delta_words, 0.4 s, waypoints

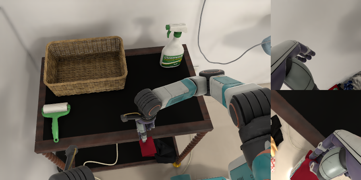R 56 885 282, 13 73 -67, -14 68 72, 0, tips 15 42 120, 23 57 121, 6 56 121, -8 29 64, -17 31 56. L -216 669 54, 0 100 0, 99 0 14, 93, tips 15 10 122, 21 -103 119, 4 -105 123, -13 -106 119, -28 -102 98. Camera 943, 2 87 50, 100 -3 0

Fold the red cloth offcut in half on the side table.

R right 2 near 22 tipnear 5 cw 1 tipright 1t501504499i500498499m500498499r500500499l501500501 L down 1 tipaway 0
